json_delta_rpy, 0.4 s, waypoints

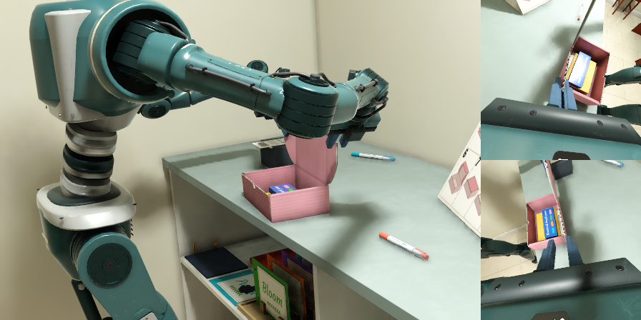R 494 -145 988, 11 74 -67, 98 -20 -6, 22. L 549 164 955, 0 -74 -67, -100 -5 6, 2. Base. Camera -320 -1356 1338, 42 87 -25, 89 -45 -8

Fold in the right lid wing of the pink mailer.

{"right": {"position": {"x": 10.8, "y": 20.2, "z": -19.1}, "rotation": {"roll": 0.0, "pitch": -0.1, "yaw": 1.9}}, "left": {"position": {"x": -0.1, "y": -0.1, "z": -0.3}, "rotation": {"roll": -0.6, "pitch": 0.2, "yaw": 0.1}, "grip": 0.00}, "base": {"forward": 0.0, "left": 0.2, "turn_left": 0.0}}
